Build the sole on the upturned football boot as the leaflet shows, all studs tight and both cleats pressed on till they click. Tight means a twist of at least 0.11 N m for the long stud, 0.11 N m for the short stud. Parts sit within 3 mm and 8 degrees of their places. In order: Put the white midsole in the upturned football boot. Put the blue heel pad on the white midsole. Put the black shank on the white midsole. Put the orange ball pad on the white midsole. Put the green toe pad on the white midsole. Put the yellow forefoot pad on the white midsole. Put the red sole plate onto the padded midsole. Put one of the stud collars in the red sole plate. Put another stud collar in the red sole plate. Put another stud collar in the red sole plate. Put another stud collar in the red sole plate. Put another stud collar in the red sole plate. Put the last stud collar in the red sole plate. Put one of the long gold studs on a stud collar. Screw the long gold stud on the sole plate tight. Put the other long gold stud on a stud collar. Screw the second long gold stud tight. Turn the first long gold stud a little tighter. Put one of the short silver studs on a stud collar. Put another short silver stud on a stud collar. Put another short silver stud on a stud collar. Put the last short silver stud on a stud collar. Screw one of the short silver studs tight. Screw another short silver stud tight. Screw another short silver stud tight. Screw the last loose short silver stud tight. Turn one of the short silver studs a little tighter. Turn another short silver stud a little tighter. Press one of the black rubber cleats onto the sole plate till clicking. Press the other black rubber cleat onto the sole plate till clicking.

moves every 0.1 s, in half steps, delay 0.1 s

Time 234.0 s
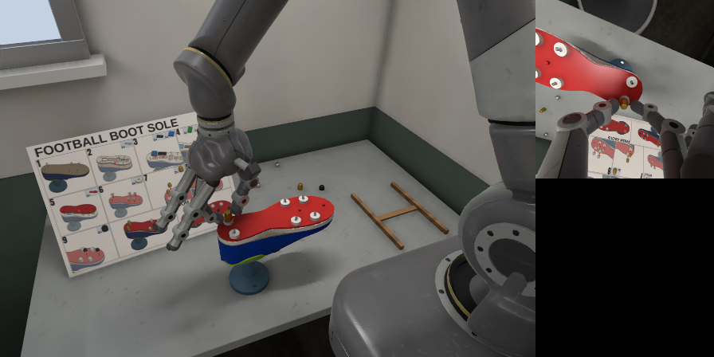C537 R480616379501600500421501439018t500478676i530624657m500520678r470622659e539477343

R501500501500394500500
R500500500500394500500
R500500500500402500500
R500500500500440500500
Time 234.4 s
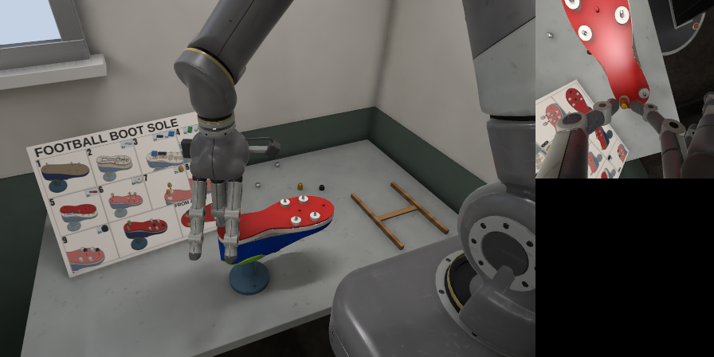C537 R481616379500600501500501400018t500478676i530624657m500520678r470622659e543477347

hold
R500500500
hold
Rt500505500m500495500r500503497
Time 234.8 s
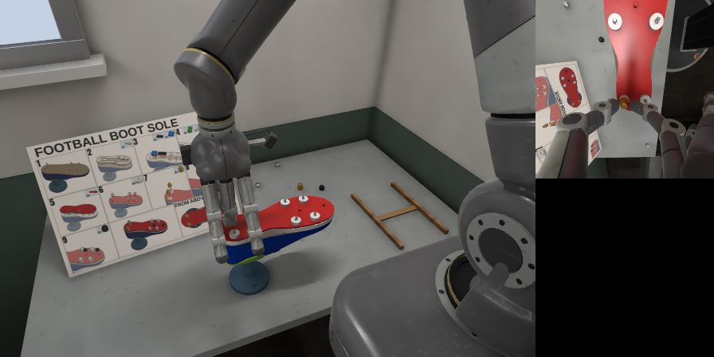C537 R480616379500600501527501404018t500478676i530624657m500520678r470622659e544478349

Rm500494500
Rt500506500m500494500
Rt500501500m500494500r500503497
Rt500503499m500495498
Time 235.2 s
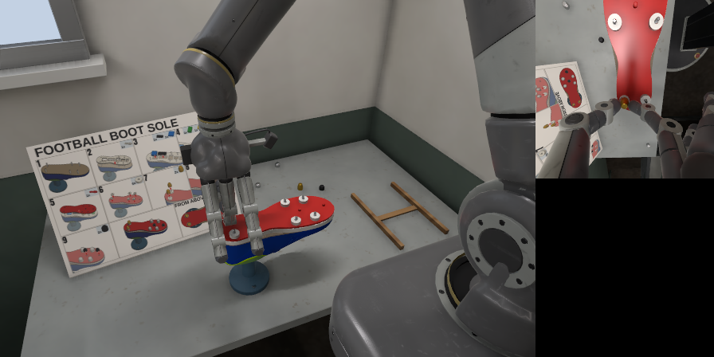C537 R481616379500600501526501404011t500482677i530624657m500516679r470621660e544478349

Rt500507497i500495505m500490495r500500499
Rt500511495i500493506m500485492r500496503
Ri500493506m500485493r500493505
Rt500511496i500490508r500494504
Ri500493505r500497502
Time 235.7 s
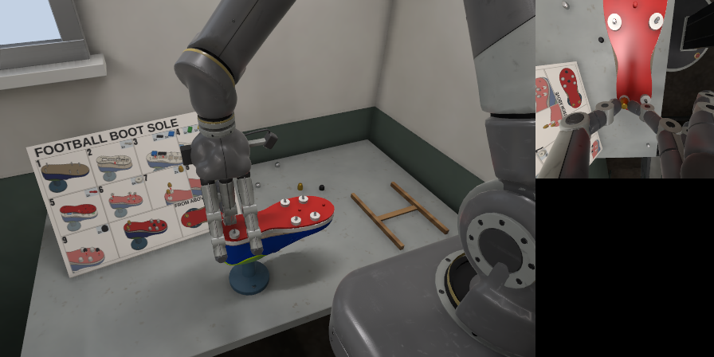C537 R481616379500600501526501404008t500482676i530619662m500514678r470615665e544478349

R500500500500506500500i500495503r500499500
R500500500500518500500i500497502
R500500500500534500500
R501500499500566500500
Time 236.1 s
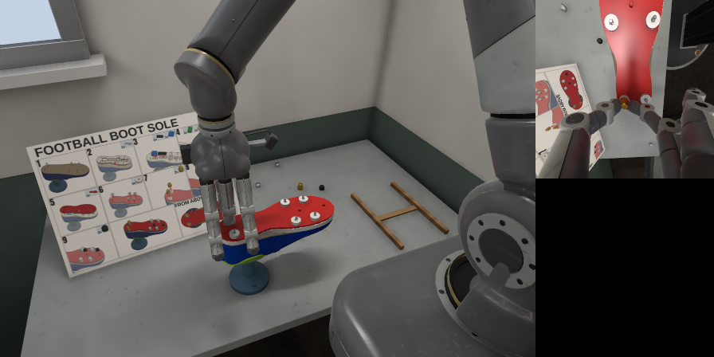C537 R480616379500600501520501402008t500483676i530605672m500514678r470604673e544478349

R501500499500594500500
R500500500500604500500
R500500500500606500500
R501500499500606500500
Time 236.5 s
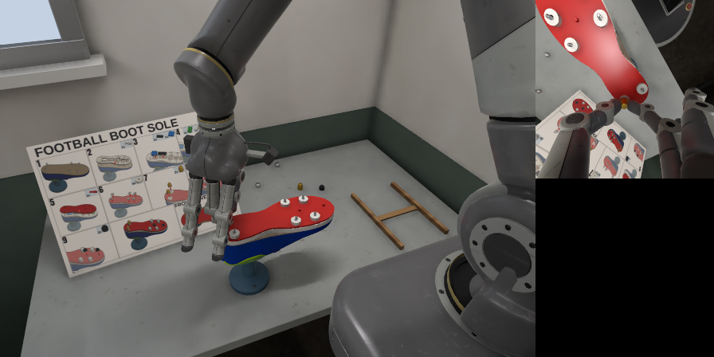C537 R480616379500600500458501409008t500483676i530606672m500514678r470602674e541477345

R500500497500606500500
R499500499500606500500
R500500500500606500500
R499500499500606500500
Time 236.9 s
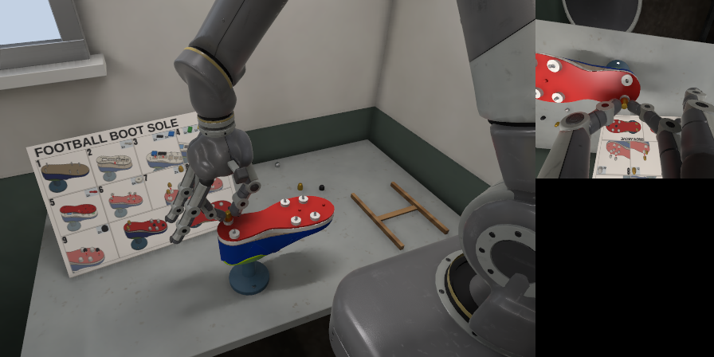C537 R481616380501600500405501468008t500483676i530606672m500514678r470602674e538476342

R499500499500606500500
R499500499499606501500
R499500499500604500500
R499500499500604500500
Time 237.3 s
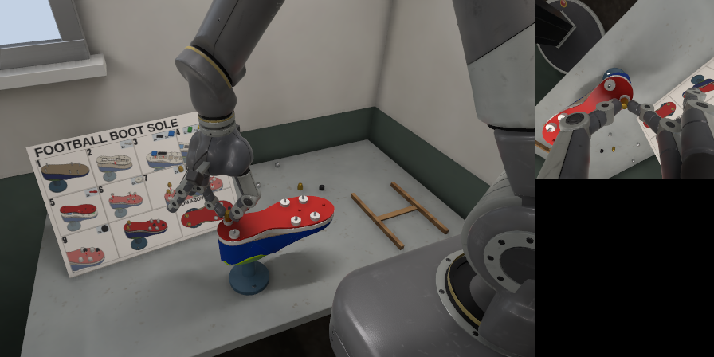C537 R481616380500600500412500547008t500483676i530606672m500514678r470602674e535476338

R499500499500606500500e481498476
R499500499500606500500
R499500499500606500500
R499500499501606501500
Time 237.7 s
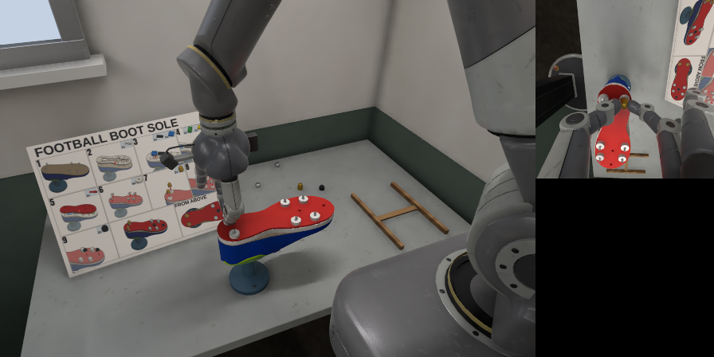C537 R481616379500600499474501596008t500483676i530606672m500514678r470602674e531476334

R499500499501606501500
R499500501500606500500
R499500501500606500500
R499500501500606500500
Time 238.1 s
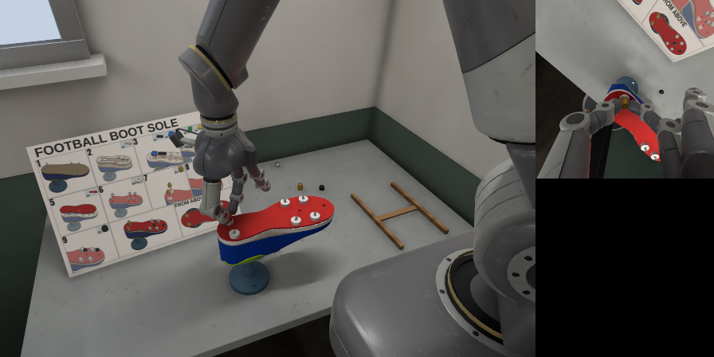C537 R481616379499600500544501590008t500483676i530606672m500514678r470602674e528476330

R499500501500606500500
R499500501500604500500
R499500501501604499500
R500500500501606499500
